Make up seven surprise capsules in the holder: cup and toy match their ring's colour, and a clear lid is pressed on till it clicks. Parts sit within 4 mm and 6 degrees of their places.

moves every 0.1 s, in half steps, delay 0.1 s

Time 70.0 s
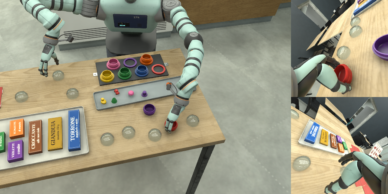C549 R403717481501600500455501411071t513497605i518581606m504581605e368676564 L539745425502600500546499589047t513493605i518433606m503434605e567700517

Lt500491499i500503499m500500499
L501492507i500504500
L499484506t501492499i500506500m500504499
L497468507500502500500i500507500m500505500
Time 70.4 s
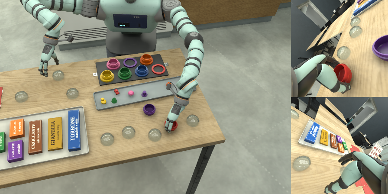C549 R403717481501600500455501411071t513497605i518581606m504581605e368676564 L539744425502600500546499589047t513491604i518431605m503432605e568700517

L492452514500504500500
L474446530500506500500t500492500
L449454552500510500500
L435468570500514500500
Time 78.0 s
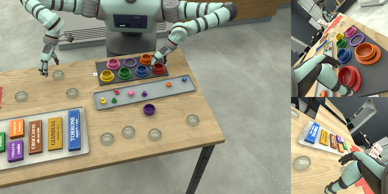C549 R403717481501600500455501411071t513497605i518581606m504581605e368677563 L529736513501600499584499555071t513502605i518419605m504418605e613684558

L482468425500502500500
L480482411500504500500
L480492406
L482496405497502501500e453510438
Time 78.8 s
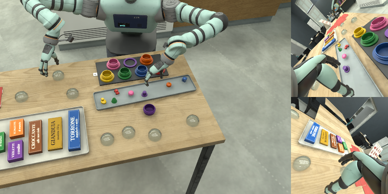C549 R403717481501600500455501411071t513497605i518581606m504581605e368677563 L521729476501600500587499550071t513502605i518419605m504418605e596686535

L481502409
L484506417496502500500
L486512431
L489518450
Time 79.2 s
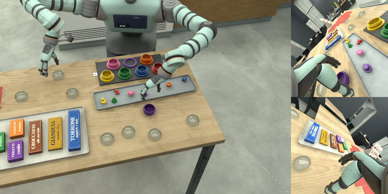C549 R403717481501600500455501411071t513497605i518581606m504581605e368677563 L517730455502600500588499547071t513502605i518419605m504418605e581691523

L494518469498500499500
L500516485
L502510496
hold
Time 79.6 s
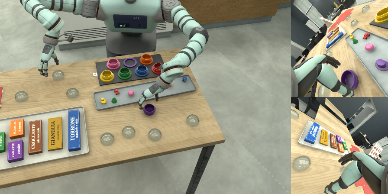C549 R403717481501600500455501411071t513497605i518581606m504581605e368677564 L515734447502600500588498547071t513502605i518419605m504418605e573695519

hold
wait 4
L503496503
hold
hold
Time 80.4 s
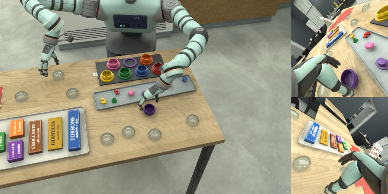C549 R403717481501600500455501411071t513497605i518581606m504581605e368677564 L515735446502600499588499547071t513502605i518419605m504418605e573695519

L503498503
L504504502
L505514498
L503524499
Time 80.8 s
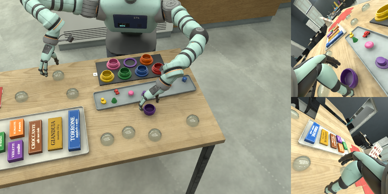C549 R403717481501600500455501411071t513497605i518581606m504581605e368677564 L516735446502600499588499547071t513502605i518419605m504418605e574695519

L502532501
L501530503
L500524504
L500514504
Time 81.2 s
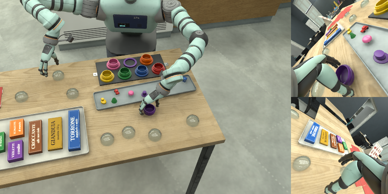C549 R403717481501600500455501411071t513497605i518581606m504581605e368677563 L516743446502600500588499547071t513502605i518419605m504418605e574699519

L501506503
L501502503
hold
hold
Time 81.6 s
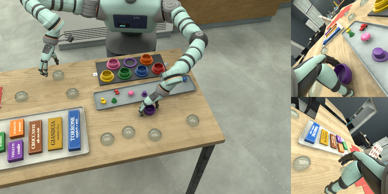C549 R403717481501600500455501411071t513497605i518581606m504581605e368677564 L516745446502600499588499547071t513502605i518419605m504418605e574701519

hold
Lt500496500i500505500m500506500
Lt500490500i500511500m500511500
Lt500489500i500511500m500512500
Lt500490500i500511500m500512500
Lt500490500i500511500m500511500
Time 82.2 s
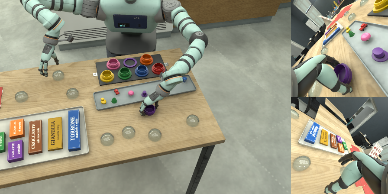C549 R403717481501600500455501411071t513497605i518581606m504581605e368677564 L516745446502600499588499547057t513496605i518427606m504426605e574701519

Lt500502500i500499500m499500500
Lt500497500i500500499m500499500
Lt500491499i500503499m500500499
L501492503
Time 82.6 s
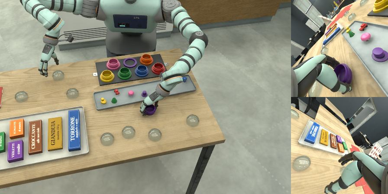C549 R403717481501600500455501411071t513497605i518581606m504581605e368677564 L516745446502600499588499547049t513493605i518431606m503432606e574701519

L501484503i499506500m500504499
L500470504t501493500i499507500m500505500e493486501
L500452509499502502500e495476502
L494444530t501492500
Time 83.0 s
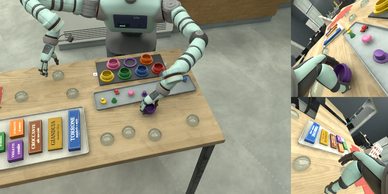C549 R403717481501600500455501411071t513497605i518581606m504581605e368677564 L516743446502600499588499547046t513491604i518431605m503432605e574699519

L485450561500502500500
L479464583
L477478594500504500500
L474488600
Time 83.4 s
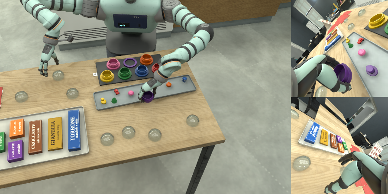C549 R403717481501600500455501411071t513497605i518581606m504581605e368676564 L514733455501600498589499546046t513492605i517432605m503433606e581691523

L471494603502504501500e529474523
L471496603
L471498603503504499500
L471498603
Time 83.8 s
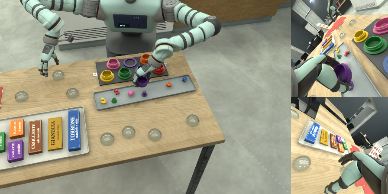C549 R403717481501600500455501411071t513497605i518581606m504581605e368677563 L506731479501600498590500544046t513492605i517432605m503433606e589685529

L471498603502504501500
L473496602502504501500
L471498603502504501500
L470500598
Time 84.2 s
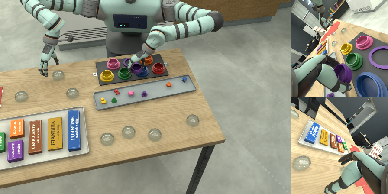C549 R403717481501600500455501411071t513497605i518581606m504581605e368677563 L501731498502600498591499542046t513492605i517432605m503433606e591680532

L474502591502504501500
L478504580t499491499m501503499e483484495
L483508565e479486493
L488512543502502501500
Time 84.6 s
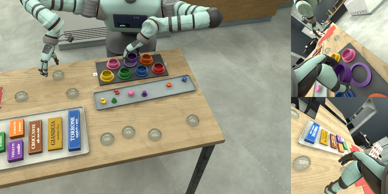C549 R403717481501600500455501411071t513497605i518581606m504581605e368677563 L494732520501600498592500540046t513491605i517432605m503433606e587676532

L494514519
L499510506
hold
hold
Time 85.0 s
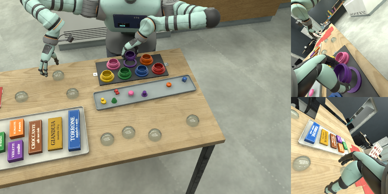C549 R403717481501600500455501411071t513497605i518581606m504581605e368677563 L492735526501600499592500539046t512491604i518432605m504433605e585676530

Lt501492499m500503499
hold
hold
hold
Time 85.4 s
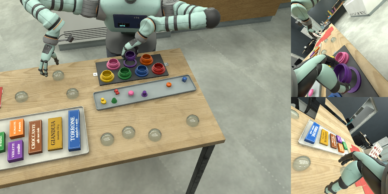C549 R403717481501600500455501411071t513497605i518581606m504581605e368677563 L492735526501600499592500539046t512491604i518432605m504433605e585676530

hold
Lt502491500
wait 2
L499502497
L497506497
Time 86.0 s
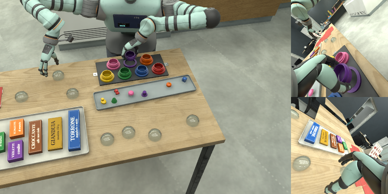C549 R403717481501600500455501411071t513497605i518581606m504581605e368677563 L492735526501600499592500539046t513491604i518432605m504433605e585676530

L499512497
L500518500
L501518503
L501516503t500492500
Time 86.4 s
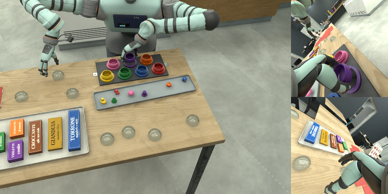C549 R403717481501600500455501411071t513497605i518581606m504581605e368677563 L491738525501600499592500539046t513491604i518432605m504433605e584678529

L501512503
L501508503
L501506503
hold
